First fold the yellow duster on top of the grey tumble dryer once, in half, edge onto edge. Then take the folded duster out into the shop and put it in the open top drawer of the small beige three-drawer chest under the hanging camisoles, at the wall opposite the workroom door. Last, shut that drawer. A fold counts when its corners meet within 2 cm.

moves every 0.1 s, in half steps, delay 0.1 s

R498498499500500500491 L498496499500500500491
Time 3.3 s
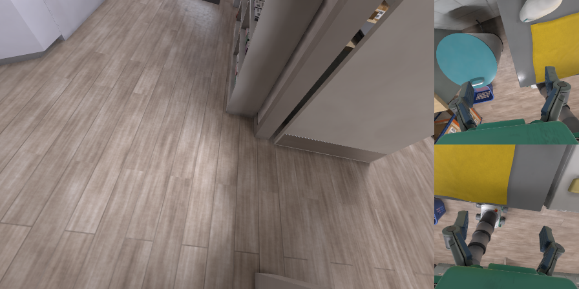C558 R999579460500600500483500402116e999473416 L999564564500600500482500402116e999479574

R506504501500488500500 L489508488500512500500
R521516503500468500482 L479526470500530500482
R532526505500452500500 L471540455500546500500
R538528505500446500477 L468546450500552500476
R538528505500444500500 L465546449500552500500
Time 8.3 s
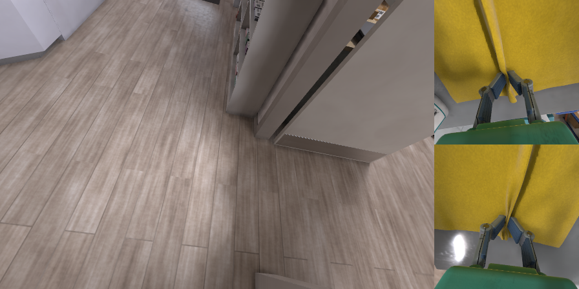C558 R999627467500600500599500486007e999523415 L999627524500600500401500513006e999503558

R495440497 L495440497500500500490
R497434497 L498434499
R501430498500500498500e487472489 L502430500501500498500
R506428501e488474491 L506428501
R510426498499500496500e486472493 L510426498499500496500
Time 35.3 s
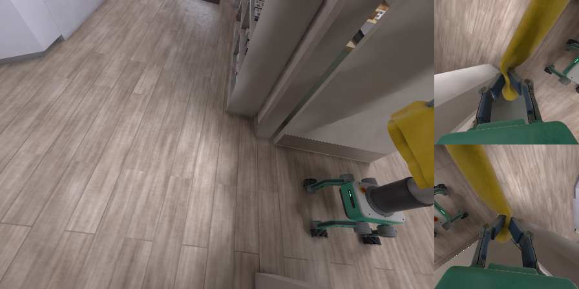C558 R703580360453588505437463568007e775471396 L698581308454588505575537555008e769469269

B563501500
B560500500
B557500500
B553501500
B549501499
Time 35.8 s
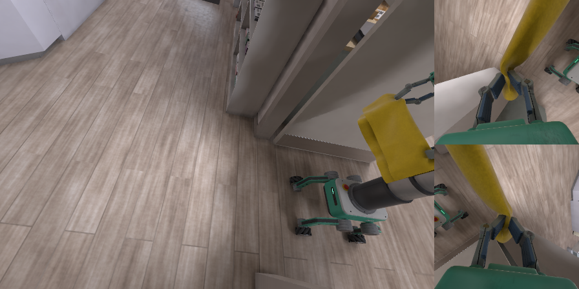C558 R671581363453588505437463568007e743471399 L666581311454589504575537555008e737469272

B545501499
B542500500
B538500500
B534500500
B530501500
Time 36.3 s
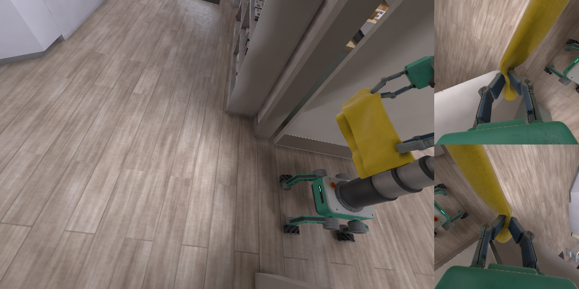C558 R649581365453588505437463568007e720471402 L644581313454589505575537555008e714469275

B525501500
B520500500
B516500500
B512500500
B507500500
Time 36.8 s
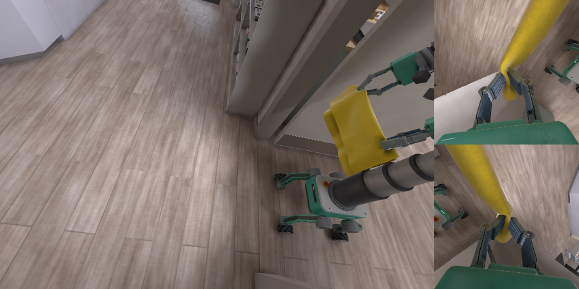C558 R637580366453588505437463568007e707471403 L632581315454588505575537555008e701469276

hold
B503500500
B507500500
B512500500
B516500500
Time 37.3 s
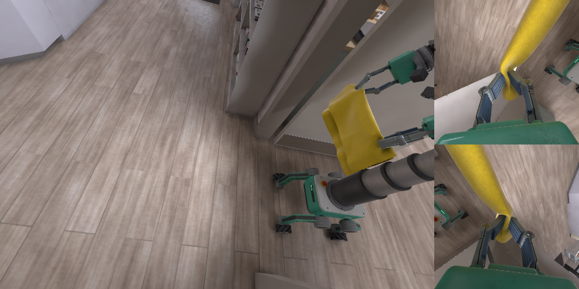C558 R635580366453588505437463568007e703471403 L630580315453588505575537555008e697469276

B521501500
B526501500
B530500500
B534500500
B538500500
